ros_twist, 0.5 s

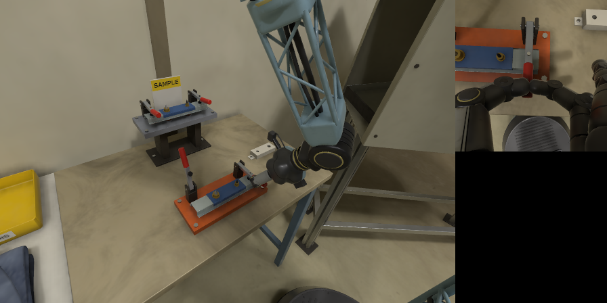R 514 -50 105, 54 -17 -82, -29 -96 0, 0, tips 0 -13 158, 30 99 175, 0 6 159, -30 99 175. Base. Camera 334 421 583, 45 -65 -62, -80 -60 5

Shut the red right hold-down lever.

twist: {linear: {x: -0.001, y: 0.000, z: -0.001}, angular: {x: 0.00, y: 0.00, z: 0.00}}
gripper: {position: 0.000}
thumb: {thumb_x: 0.000, thumb_y: 0.000, thumb_z: 0.000}
index: {index_x: 0.000, index_y: 0.018, index_z: -0.011}
middle: {middle_x: 0.000, middle_y: 0.000, middle_z: -0.002}
ring: {ring_x: 0.000, ring_y: 0.021, ring_z: -0.012}
cmd_vel: {linear: {x: 0.000, y: 0.000}, angular: {z: 0.000}}
